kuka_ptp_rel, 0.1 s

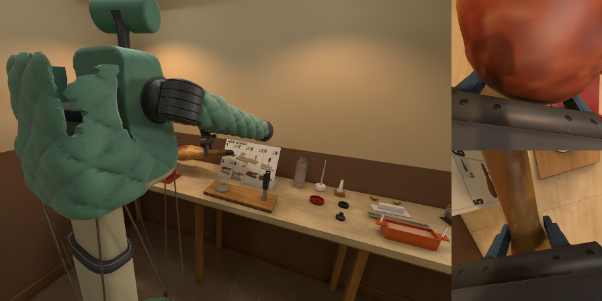R joints 72 12 -92 91 -112 95 -16, 723 132 190, 3 -20 -98, -100 -10 -1, 57. L joints 74 69 -107 97 -59 42 -79, 696 420 109, 7 -59 -81, -99 -11 0, 110. Torso joints 935. Base. Camera -400 -709 695, 80 50 -32, 54 -84 3

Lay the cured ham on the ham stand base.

R: PTP_REL {A1 0.21, A2 2.00, A3 -0.05, A4 2.17, A5 0.21, A6 0.30, A7 0.03}
R: GRIP(47.2)
L: PTP_REL {A1 0.09, A2 -0.34, A3 -0.15, A4 1.91, A5 -1.57, A6 -1.31, A7 2.59}
